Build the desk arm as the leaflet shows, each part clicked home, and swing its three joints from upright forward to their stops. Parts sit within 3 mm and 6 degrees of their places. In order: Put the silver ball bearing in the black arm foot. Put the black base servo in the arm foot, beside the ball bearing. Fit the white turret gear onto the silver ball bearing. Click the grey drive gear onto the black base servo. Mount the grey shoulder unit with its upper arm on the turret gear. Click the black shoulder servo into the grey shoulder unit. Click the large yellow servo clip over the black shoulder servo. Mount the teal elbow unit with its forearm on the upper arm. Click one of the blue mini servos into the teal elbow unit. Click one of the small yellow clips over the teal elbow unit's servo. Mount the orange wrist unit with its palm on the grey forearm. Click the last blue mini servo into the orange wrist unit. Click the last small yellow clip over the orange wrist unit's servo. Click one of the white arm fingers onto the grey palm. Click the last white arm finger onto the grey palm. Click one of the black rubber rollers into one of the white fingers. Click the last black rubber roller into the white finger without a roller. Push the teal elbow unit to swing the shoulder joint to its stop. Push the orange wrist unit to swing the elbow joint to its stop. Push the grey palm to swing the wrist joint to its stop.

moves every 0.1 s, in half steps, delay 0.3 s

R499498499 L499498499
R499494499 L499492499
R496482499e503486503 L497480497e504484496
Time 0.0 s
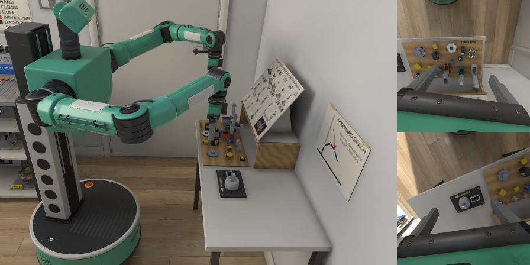C532 R527666511499600500516500599110e462621445 L528658617499600500516500599110e466616685

R496464499e501468501 L496464499e503466497
R496450499e503456503 L496450499e504456496
R497444497e501454504 L497442500e504454496
R499448499e501456504 L499446499e506454494
R499454499e501458504 L499454499e504456496
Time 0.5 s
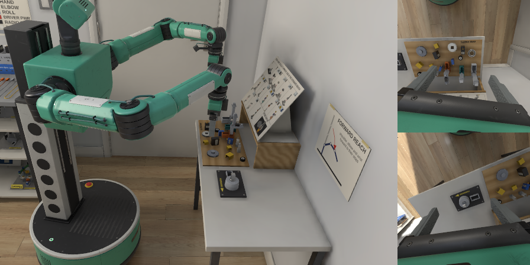C532 R527661511499600500516500599110e462617445 L528653617499600500516500599110e466612685

R499458499e503460503 L497458497e504458496
R499456499e503460503 L497456497e504458496
R496462499e503462503 L497462500e503460497
R496476499e501474501 L497476500e503470497
hold
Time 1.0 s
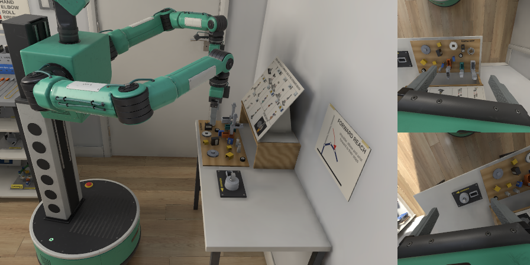C532 R527648511499600500516500599110e462605445 L528640617499600500516500599110e466600684

hold
hold
hold
hold
B501498499
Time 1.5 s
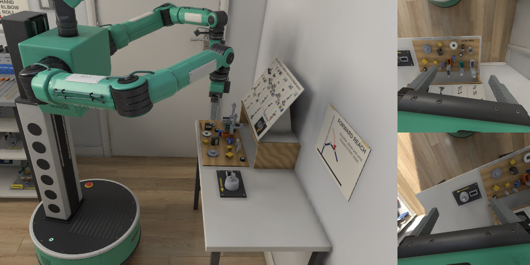C532 R527644511499600500516500599110e462599445 L528636617499600500516500599110e466594685

B506491494
B513480486
B519468479
B524459473
B528452469
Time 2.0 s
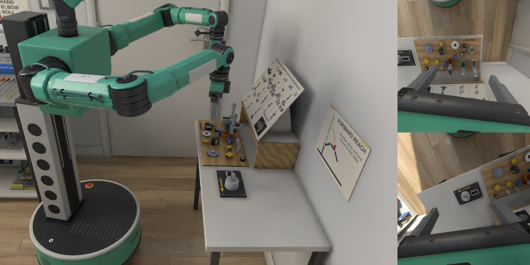C532 R527643508500600499517501599110e462599443 L530636613499600499517501599110e467594682

B531448466
B532446464
B531446464
B529450466
B526456471
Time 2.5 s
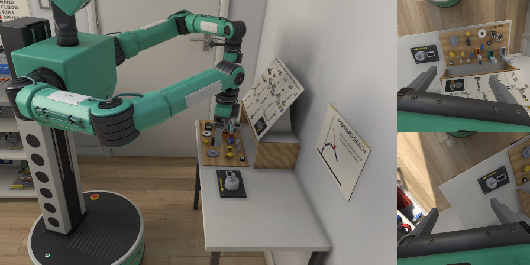C532 R530644463499600500528500596110e458599409 L545636567499600500528500596110e489594647

B521465476
L497498506 B515475483
B508486490
hold
hold
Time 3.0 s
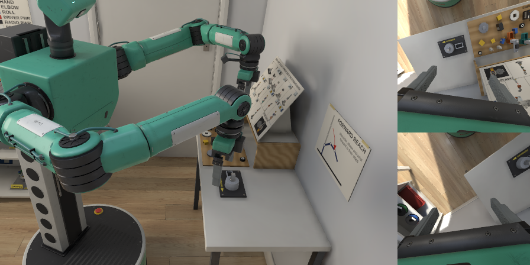C532 R528644420499600501538500592110e450599373 L554636522499600501538500592110e508594606

hold
hold
hold
hold
hold
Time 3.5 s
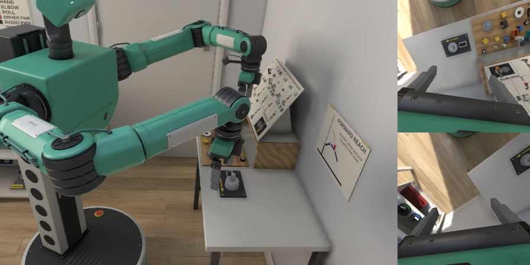C532 R528644417499600500539500592110e449599368 L555636519499600500539501592110e510594600

hold
R480490491 L490504515500498500500
R462480481 L483514534500496500500
R437468473 L473522561500492500500
R418458466 L466528579500490500500
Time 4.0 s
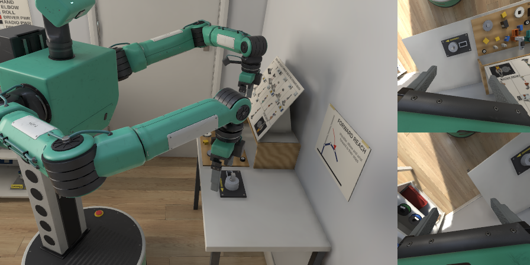C532 R527644417499600500539500592110e449599368 L555636519499600500539500592110e510594600

R410454460 L461534589500488500500
R408454458500500500500 L463536590501488499500
R408454456 L464536589500488500500
R407454457 L464536589500488500500
R407454457e424488463 L463536590500488500500
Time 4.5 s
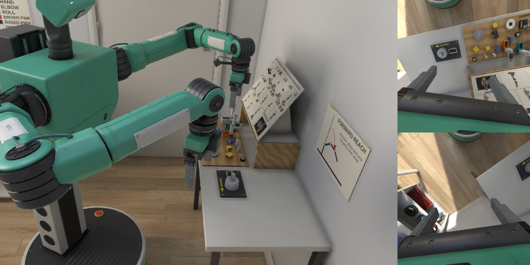C532 R509634409500600500539500592110e436596357 L547644538499600500531500595110e501601615

R407454457500500500500e415472468 L461534592501488499500
R407454460e411468473 L461534589501490499500
R406454458e412478477 L464532583500490500500
R407454457e417494478 L474526565501492501500
R410454457e414490484 L483516542501494501500
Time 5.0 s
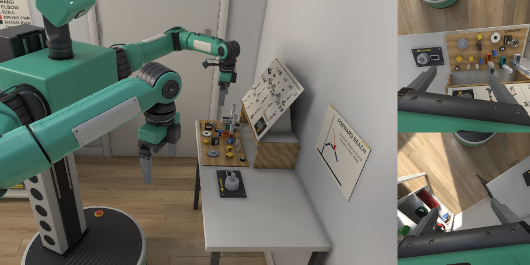C532 R485623397501600500539500592110e413592345 L538654563500600500520500598110e482611633

R410456457499500501500e412488488 L490506518
R407456457e417500490 L494500506
R408454458e424510491
R414456461e429512494
R432466471e439504498
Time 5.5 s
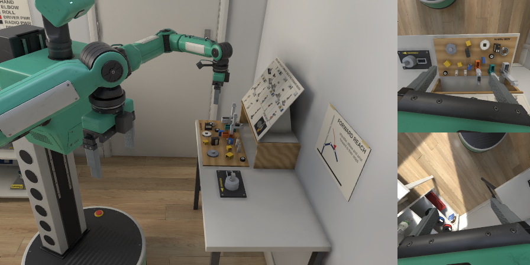C532 R461611387501600500539500592110e389588340 L533659575500600500515500599110e468616641

R453478481e452494503
R476488490e476490504
R492494497
hold
hold
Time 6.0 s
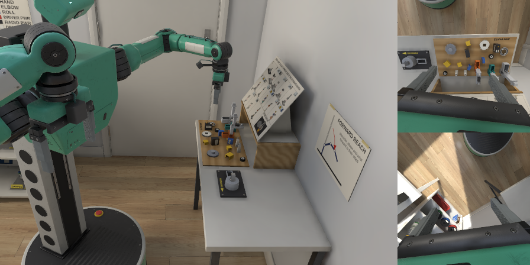C532 R443602379501600500539500592110e371589339 L533659575500600500515500599110e469616641

hold
hold
R494498500 L496496501
hold
R496498499
hold
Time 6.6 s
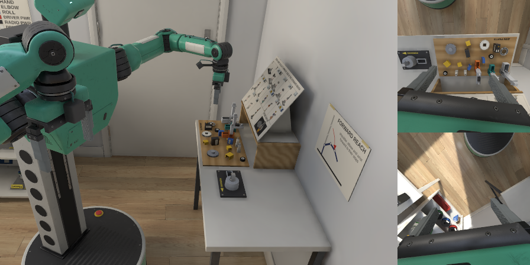C532 R443602379500600500539500592110e370589340 L533659575500600500515500599110e469616641

R497498500
hold
L497506508500496500460
L498520521500490500460
L498540544500482500460
L497562568500474500473
L498578583501468499500
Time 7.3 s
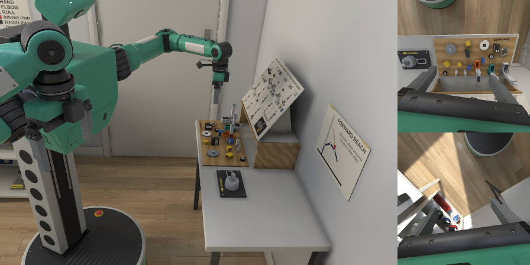C532 R443602379500600500539500592110e369589340 L533660576500600500514500599104e468617641

L499586591501466499500e452520514
L501586592500464500500e455518514
L501584592500464500500e460514511
L498586592501464499500
L498586592501464499500
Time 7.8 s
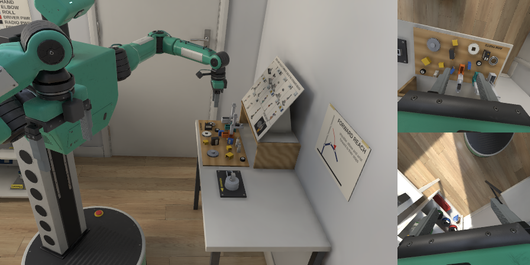C532 R443602379500600500539500592110e369589340 L533677594499600500489500599055e457621646

L498586589501466499500
L499584585501468499500
L500572565500474500500
L500554540500484500500
L500532517
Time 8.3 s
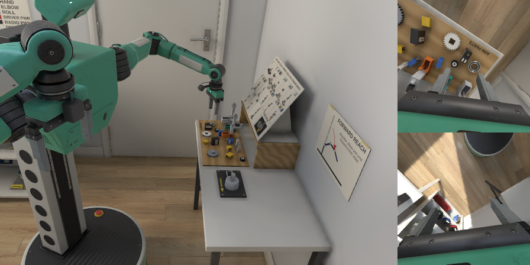C532 R443602379500600500539500592110e369589340 L534701618499600500457500590055e449622648

hold
L499500499
hold
hold
hold
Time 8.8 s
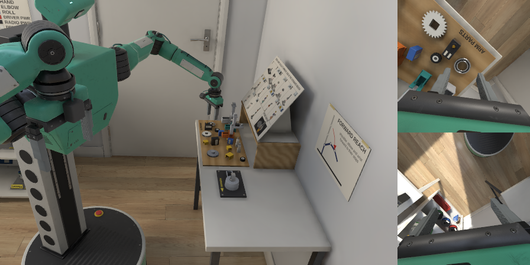C532 R443602379500600500539500592110e370589340 L535714628499600500446499584055e452621647

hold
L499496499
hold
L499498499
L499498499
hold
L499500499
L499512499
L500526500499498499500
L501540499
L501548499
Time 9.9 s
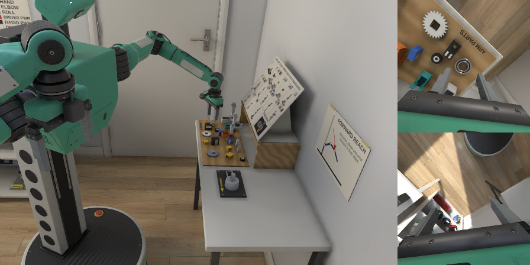C532 R443602379500600500539500592110e370589340 L535715628499600500446499584055e452621647

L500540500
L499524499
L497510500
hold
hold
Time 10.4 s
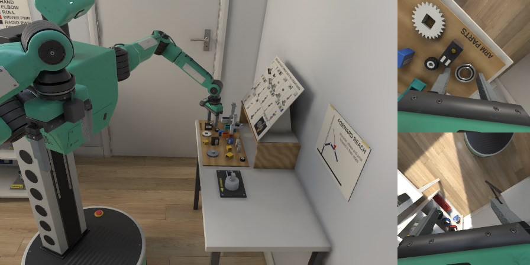C532 R443602379500600500539500592110e370589340 L535725627499600500445500584055e458620645

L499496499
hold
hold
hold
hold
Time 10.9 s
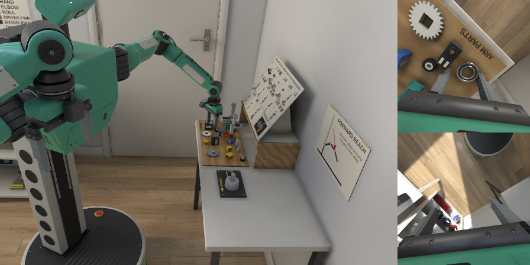C532 R443602379500600500539500592110e370589340 L535726628499600500445500583056e459620645

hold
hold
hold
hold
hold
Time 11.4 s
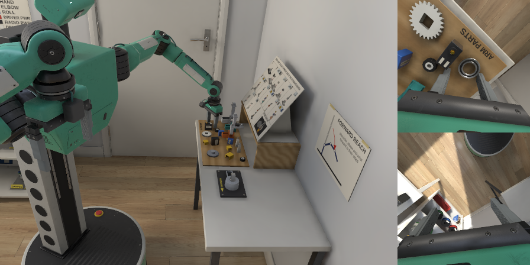C532 R443602379500600500539500592110e370589340 L535726627499600500445500583055e459620645

L499480499e496494504
L499458499
L496438501500498500500
L494428500500494500500
L494446500500490500500
L494472497500486500500
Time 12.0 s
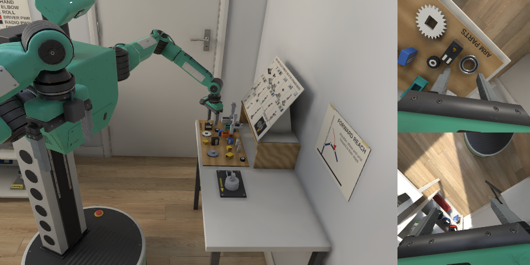C532 R443602379500600500539500592110e369589340 L535721627499600499445500583055e457619646

L493490499500478500500
L489494497500470500500
L486496497500464500500
L486494497500460500500
L489496497500468500500
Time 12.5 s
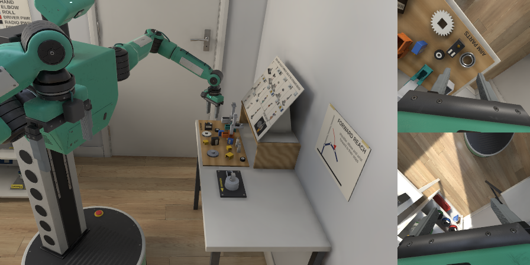C532 R443602379500600500539500592110e369589340 L534711627500600499433500575055e451619647

L492498497500478500500
L493500499500484500500
L493502499499486499500
L493512499499488499500
L494518500500488500500
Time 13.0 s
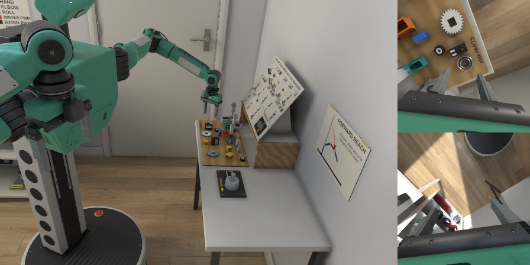C532 R443602379500600500539500592110e370589340 L531711627499600500415500553055e449619648

L497512500
L499504499
hold
hold
L497512500
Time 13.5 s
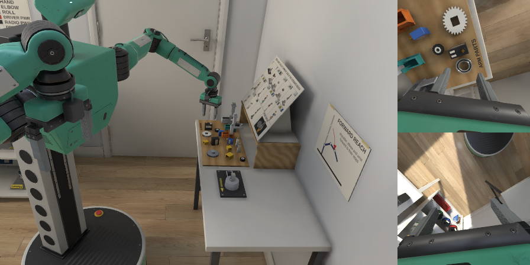C532 R443602379500600500539500592110e369589340 L531714626500600499411500545055e449619648

L499528501
L499542501e521504493
L500548500e528506492
L499540499
L497524500
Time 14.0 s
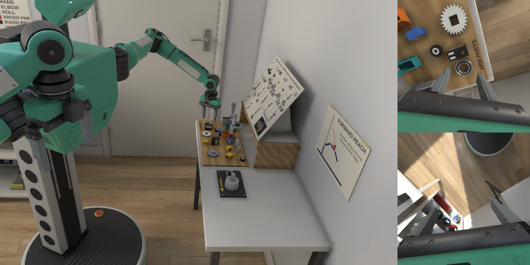C532 R443602379500600500539500592110e369589340 L530718627500600499411500545055e451619648

L497510500
hold
hold
hold
L497496500500500500460
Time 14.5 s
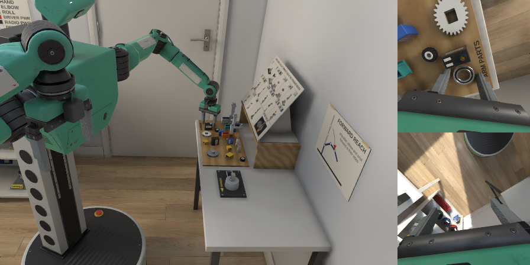C532 R443602379500600500539500592110e370589340 L530726627500600499411500545055e456619646

L497496500500500500460
L500498500500500500460
L500498500500500500490
L499498499500500500490
L497498500501500499490
hold
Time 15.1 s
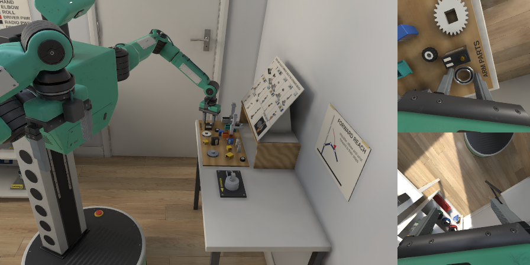C532 R443602379500600500539500592110e369589340 L531726627499600499411500545042e456619646

L497498500500500500500
hold
hold
hold
L499476499
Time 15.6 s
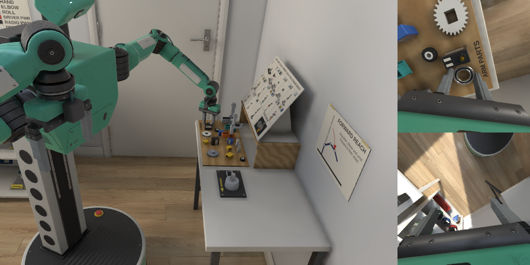C532 R443602379500600500539500592110e369589340 L530726627500600500411500545042e455619646

L499454499
L499436496
L500430489500502500500
L503444475500506500500
L507466453500512500500
L516478422500520500500
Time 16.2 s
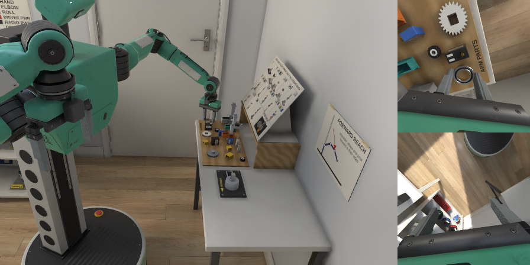C532 R443602379500600500539500592110e370589340 L530718626500600499411500545042e451619647

L520478395500524500500
L522478380500528500500
L522480374499530501500
L522484374499530499500
L522488374499530499500
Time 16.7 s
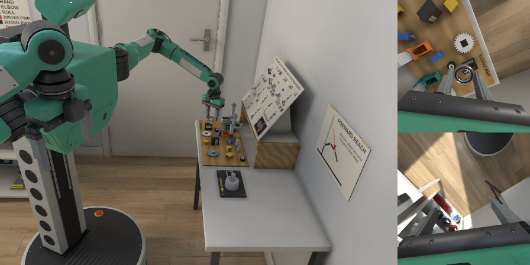C532 R443602379500600500539500592110e370589340 L534709610500600500418500557042e455619646

Re500500500 L521490373500532500500e591496452
L522488371500530500500
L525488371499530499500
L522494374499530501500
L522494374500530500500e594494421
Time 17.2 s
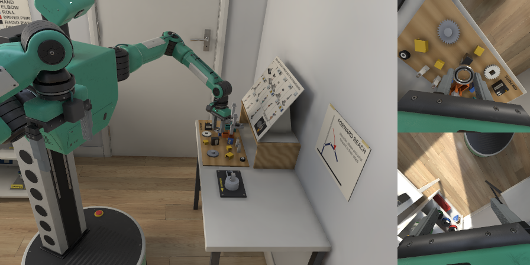C532 R443602379500600500539500592110e369589340 L539705576499600500437500578042e476618637

L523494373499530499500e588492413
L523494373499532499500e583496407
L522496374499532499500e576500403
L522498374499530499500e570502397
L521498379500528500500
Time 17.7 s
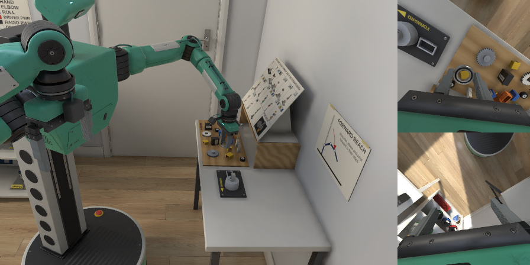C532 R443602379500600500539500592110e369589340 L546704542499600500461500592042e501617617

L518500395500526500500
L515502415499522499500
L509512449499512499500
L503522477499506499500
L500516494
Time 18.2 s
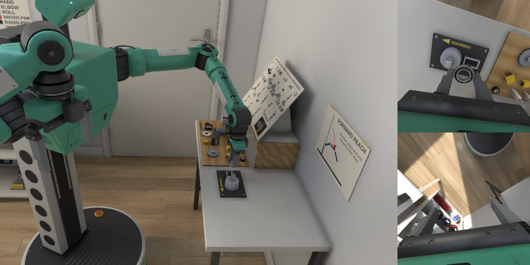C532 R443602379500600500539500592110e369589340 L552704510499600500488500599042e518617591

L500504500
hold
hold
hold
hold
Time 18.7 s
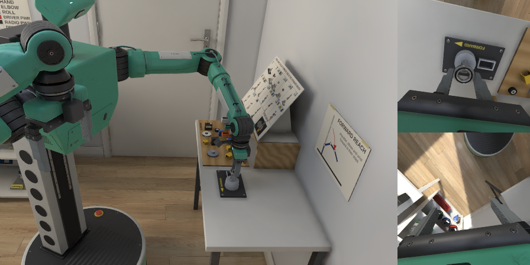C532 R443602379500600500539500592110e369589340 L553707502500600499494501600042e520620584

L499500504
hold
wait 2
L493498501501500501500
L489500503
L490504501
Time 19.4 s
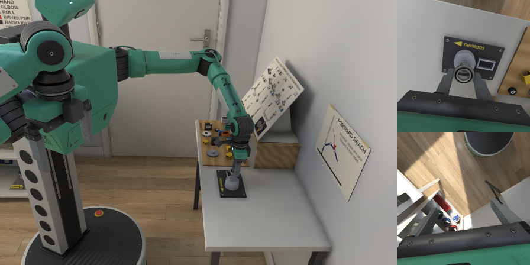C532 R443602379500600500539500592110e369589340 L553708502500600499494501600042e520620584

L494508503
L496508501
L499508501e503502492
L500508500e503502492
L499510501e503506492
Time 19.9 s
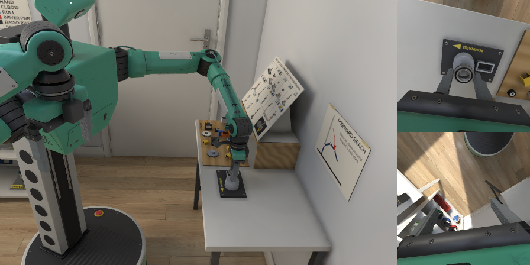C532 R443602379500600500539500592110e369589340 L551709503499600500494500600042e520621584

L499514501e503506492
L499514501
L499514501
L499516501
L499516501
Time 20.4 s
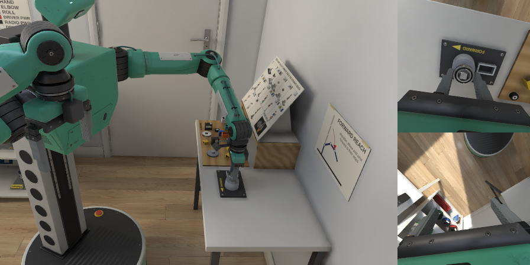C532 R443602379500600500539500592110e369589340 L552713503499600500494500600042e520621583

L499516501
L499514501
L499512501
L499506501
hold
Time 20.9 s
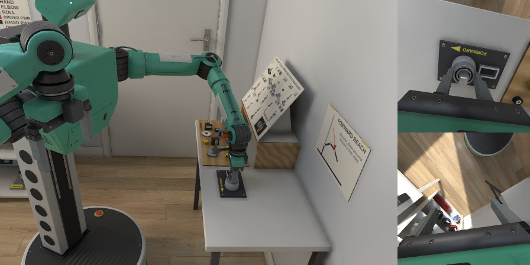C532 R443602379500600500539500592110e369589340 L552717503499600500494500600042e521624582

hold
L499500501500500500513
L499498501
hold
hold
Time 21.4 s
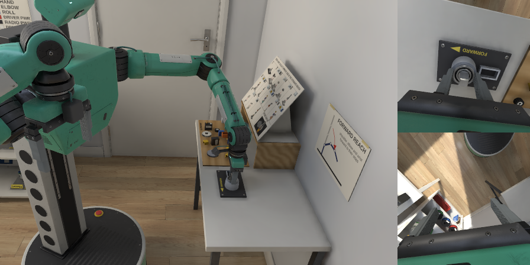C532 R442602379500600500539500592110e369589340 L552718503499600500494500600046e521624582

hold
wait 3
L499476501
L497456503
L496446510500504500500
L493452521500508500500
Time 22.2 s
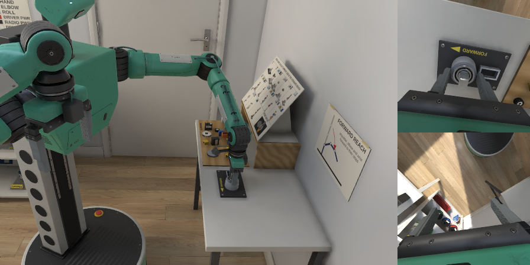C532 R443602379500600500539500592110e369589340 L552718503499600500494500600055e521624582

L491466542500516500500e486478540
L487484569500526500500e476482558
L481490597500538500500
L475490617500546500500
L472490626500550500500
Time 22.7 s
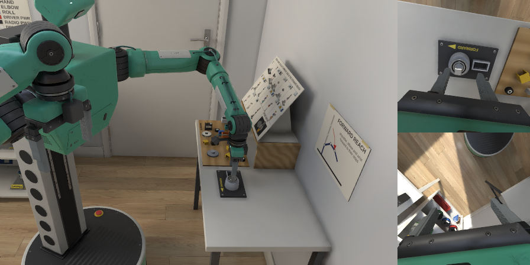C532 R443602378500600500539500592110e369589340 L550707507499600500501500600055e518619589

L474492627500550500500
L474494627501550501500e426496590
L474496627503550500500e422496583
L474498624501550499500e415500579
L472502626500550500500e410506572
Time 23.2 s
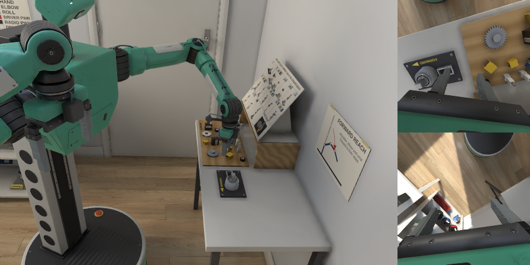C532 R442602379500600500539500592110e369589340 L545705537500600499541501591055e503617615

L474504627501552501500
L474506627501552501500
L474506627501550499500
L472508626501550499500
L472510623500550500500
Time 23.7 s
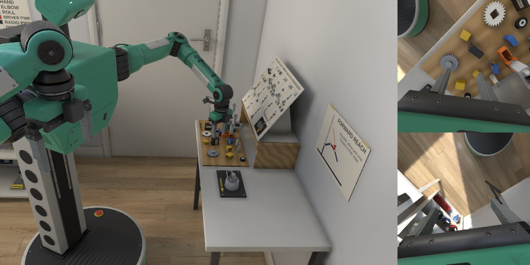C532 R443602379500600500539500592110e369589340 L539705571500600499578501562055e479618636

L475512617501548501500e429508522
L480510599503540500500
L484510572501530499500
L488518542500518500500
L496526518500508500500
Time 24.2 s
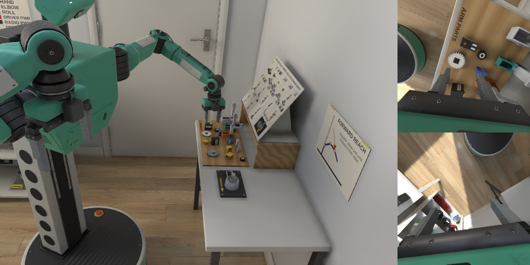C532 R443602379500600500539500592110e369589340 L532708605499600499598501521055e455620646

L500518506
hold
hold
hold
hold
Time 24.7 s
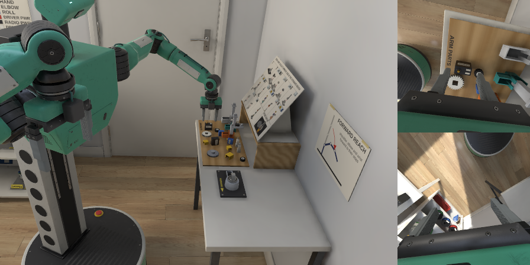C532 R443602379500600500539500592110e369589340 L530713616500600499600500506055e451620647

hold
L497498497
hold
hold
L499498499
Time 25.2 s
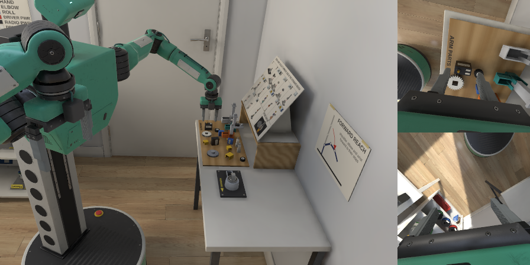C532 R443602379500600500539500592110e369589340 L530713616500600499600500506055e451620647

hold
L499500499
L497510500500502500500
L496522501
L497526500
L497520500
L497510500
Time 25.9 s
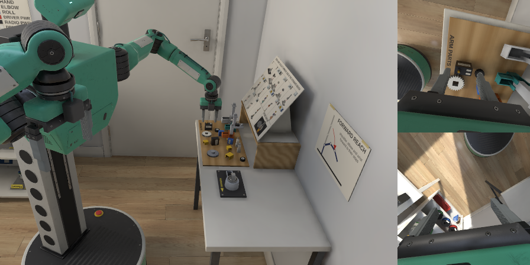C532 R443602379500600500539500592110e369589340 L530715615500600499600501505055e452620647

hold
hold
hold
L499496499503500500460
L499498499503500500460
L499498499500500500460
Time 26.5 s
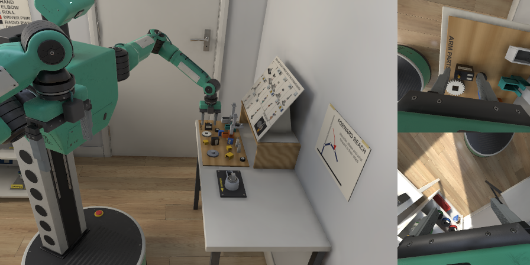C532 R443602379500600500539500592110e369589340 L530719615500600499600500505055e454619647

L499498501500500500490
L499498501500500500490
L497498500500500500490
hold
hold
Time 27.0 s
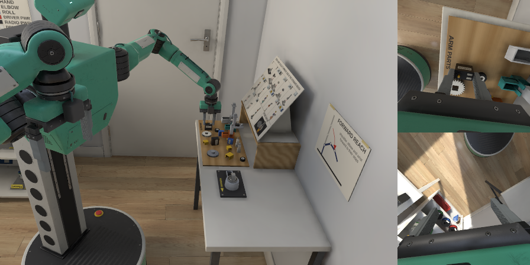C532 R443602379500600500539500592110e369589340 L530719615499600500600501505039e454619647

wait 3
L500478500
L499458499
L499448493500498500500
L502450484500494500500
L509462460499482499500
L515476432499470499500
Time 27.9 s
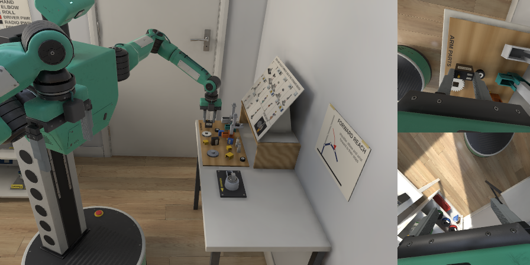C532 R443602379500600500539500592110e369589340 L530713615499600500600501505039e452619647

L520484404497458497500
L523486384497448497500
L525490377497444497500
L525494377497442497500
L525498377497442497500
